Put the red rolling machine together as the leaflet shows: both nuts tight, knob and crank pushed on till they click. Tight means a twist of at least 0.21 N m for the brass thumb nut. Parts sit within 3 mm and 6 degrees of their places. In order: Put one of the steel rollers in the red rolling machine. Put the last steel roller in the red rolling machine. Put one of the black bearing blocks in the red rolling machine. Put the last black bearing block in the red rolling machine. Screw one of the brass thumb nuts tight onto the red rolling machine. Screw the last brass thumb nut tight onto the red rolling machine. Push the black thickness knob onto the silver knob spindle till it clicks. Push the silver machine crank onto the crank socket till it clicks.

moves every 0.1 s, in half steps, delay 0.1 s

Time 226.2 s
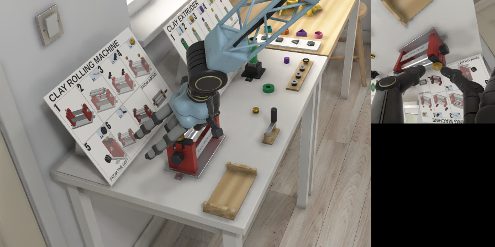C536 R488688504479589540413502451031t500472675i530625657m500526678r470625657e577548437

R539500527480462486500e514444619
R537502526483462484500e513456617
R536502526483462484500e511466613
R536502526483460482500e511476604
R539504528482456478500e507486593
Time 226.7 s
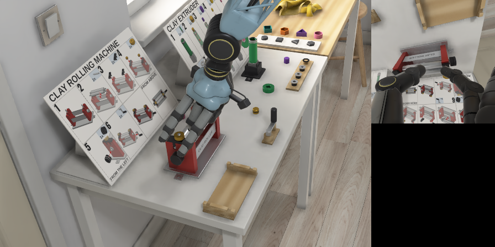C536 R498688510480596519436502423031t500472675i530625657m500526678r470625657e581535464

R543506531482452476500e501496582
R546508532485450474500
R554512536486440467500
R565516542490428457500
R570520547496420452500
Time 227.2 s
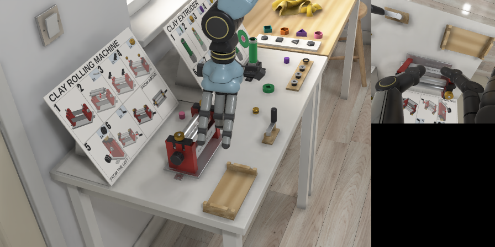C536 R511690517499600502481501402031t500472675i530625657m500526678r470625657e583533485

R572520546502418451500e466534515
R573524542510420453500e462536484
R574528540518420455500
R574540538523424458500
R574550540528430465500
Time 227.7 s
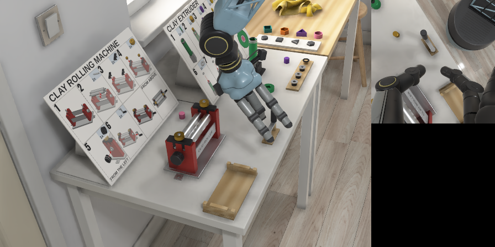C536 R531696529532593520553500415031t500472675i530625657m500526678r470625657e576540488

R555554530521450476500
R529552516513474488500
R511536508
R504518503
hold
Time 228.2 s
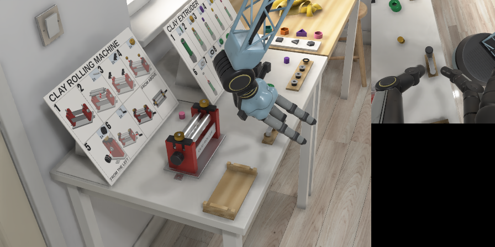C536 R541708534535584541576499435031t500472675i530625657m500526678r470625657e567549478

hold
hold
hold
R500524498
R501548494502498498500
